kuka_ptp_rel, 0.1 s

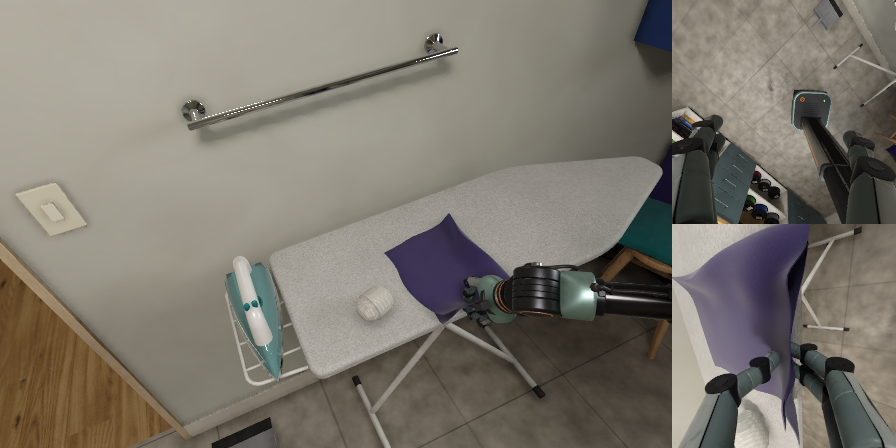R joints -26 13 108 -17 -61 -121, 361 -388 903, 39 -40 -83, -58 59 -56, 2, tips 0 -12 146, 12 8 147, -12 7 147. L joints 12 121 139 -60 76 -48, 314 327 1340, 0 0 -100, 0 -100 0, 126, tips 0 75 145, 12 -74 147, -12 -74 147. Torso joints 919. Camera 352 158 1635, 36 -64 -68, -92 -39 -11

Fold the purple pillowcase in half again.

R: GRIP(0.3)
R: SET_thumb({thumb_x 0.0, thumb_y 1.6, thumb_z -0.2})
R: SET_index({index_x 0.0, index_y -2.1, index_z -0.2})
R: SET_middle({middle_x 0.0, middle_y -1.3, middle_z -0.2})
